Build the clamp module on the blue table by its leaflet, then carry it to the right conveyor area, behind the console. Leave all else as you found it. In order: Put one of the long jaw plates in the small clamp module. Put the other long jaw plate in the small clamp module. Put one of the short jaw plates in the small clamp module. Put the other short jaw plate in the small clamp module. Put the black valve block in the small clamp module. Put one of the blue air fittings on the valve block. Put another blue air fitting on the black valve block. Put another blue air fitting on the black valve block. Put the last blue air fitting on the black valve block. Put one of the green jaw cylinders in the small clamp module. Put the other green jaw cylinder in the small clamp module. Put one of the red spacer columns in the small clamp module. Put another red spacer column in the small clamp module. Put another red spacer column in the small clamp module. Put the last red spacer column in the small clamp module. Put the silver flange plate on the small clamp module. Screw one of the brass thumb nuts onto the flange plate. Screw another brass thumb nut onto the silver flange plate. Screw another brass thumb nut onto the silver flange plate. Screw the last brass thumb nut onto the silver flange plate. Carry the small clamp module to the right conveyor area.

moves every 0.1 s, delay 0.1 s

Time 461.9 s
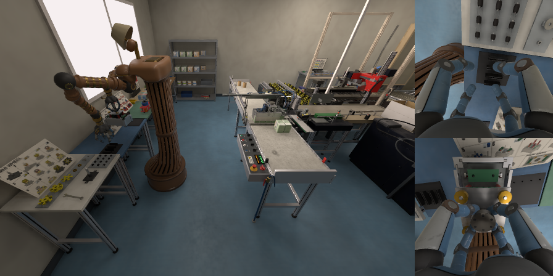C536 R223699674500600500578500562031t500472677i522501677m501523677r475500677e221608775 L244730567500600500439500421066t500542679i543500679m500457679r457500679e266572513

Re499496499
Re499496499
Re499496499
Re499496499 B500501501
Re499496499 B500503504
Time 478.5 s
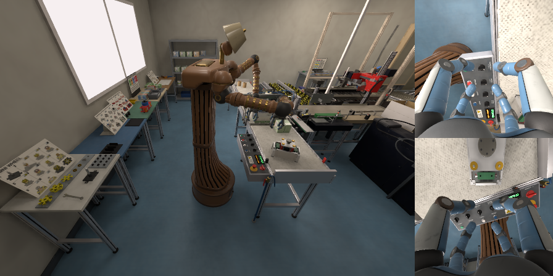C536 R668702584500600500409500459063t500459679i542500678m500541679r458500679e621613492 L634730675500600500579500562066t500542679i543500679m500457679r457500679e627572733

hold
hold
hold
hold
hold
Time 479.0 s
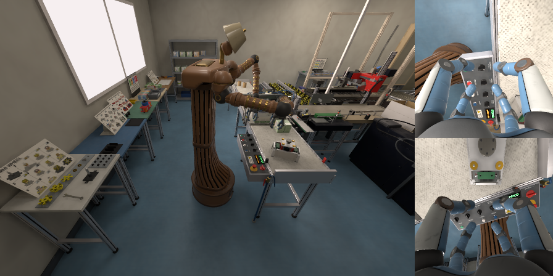C536 R668702584500600500409500459063t500459679i542500678m500541679r458500679e621613492 L634730675500600500579500562066t500542679i543500679m500457679r457500679e627572733

hold
hold
hold
hold
hold
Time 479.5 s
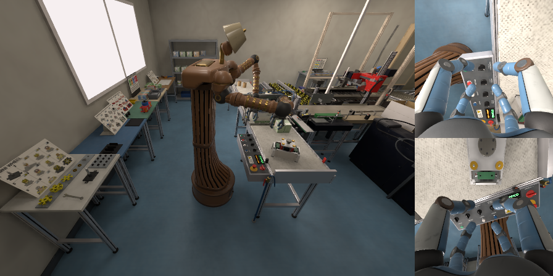C536 R668702584500600500409500459063t500459679i542500678m500541679r458500679e621613492 L634730675500600500579500562066t500542679i543500679m500457679r457500679e627572733

done
